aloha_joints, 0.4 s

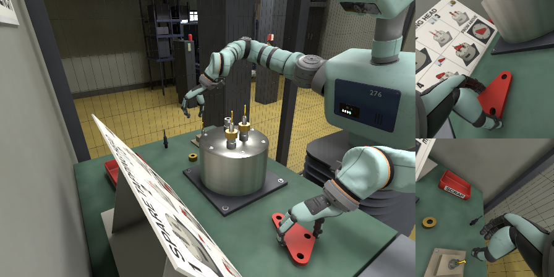R joints 91 98 -72 120 90 -85 102, 536 -366 128, 1 0 -100, 90 -43 1, 30, tips 13 18 105, 18 61 105, 3 60 105. L joints 90 73 -84 122 67 -61 83, 527 159 17, -1 -3 -100, -94 34 0, 64, tips 13 -3 105, 18 -79 105, 4 -79 106. Torso joints 144. Base. Camera 848 386 429, -39 -81 -44, -89 45 -3
[1.565, 1.274, -1.466, 2.135, 1.172, -1.056, 1.448, 0.79, 0.013, -0.003, 0.105, 0.018, -0.079, 0.105, 0.004, -0.079, 0.106, 1.585, 1.702, -1.259, 2.090, 1.578, -1.486, 1.777, 0.37, 0.013, 0.018, 0.105, 0.018, 0.061, 0.105, 0.003, 0.060, 0.105, 0.144, 0.000, 0.000, 0.000]

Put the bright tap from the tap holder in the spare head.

[1.566, 1.274, -1.465, 2.135, 1.172, -1.057, 1.448, 0.60, 0.014, -0.036, 0.100, 0.017, -0.057, 0.105, 0.004, -0.068, 0.105, 1.524, 1.714, -1.292, 2.215, 1.502, -1.523, 1.982, 0.38, 0.013, 0.017, 0.105, 0.018, 0.061, 0.105, 0.003, 0.060, 0.105, 0.144, 0.000, 0.000, 0.000]
